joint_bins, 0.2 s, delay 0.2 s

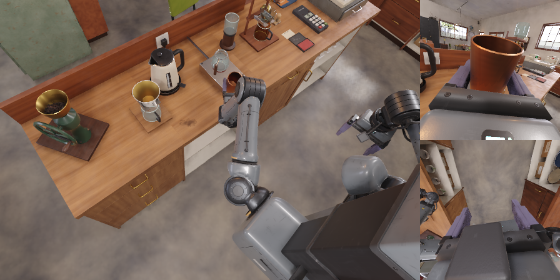R joints 146 -7 -127 61 85 112 -46, 385 77 496, 0 0 -100, 0 -100 0, 94. L joints -59 146 -29 109 47 -96 -39, 484 638 194, 69 70 20, 71 -70 -2, 74. Torso joints 387. Base. Camera -230 225 1206, 35 24 -90, 69 -72 8

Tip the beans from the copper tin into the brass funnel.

128 128 128 128 128 128 128 255 128 128 128 128 128 128 128 185 114 128 128 128
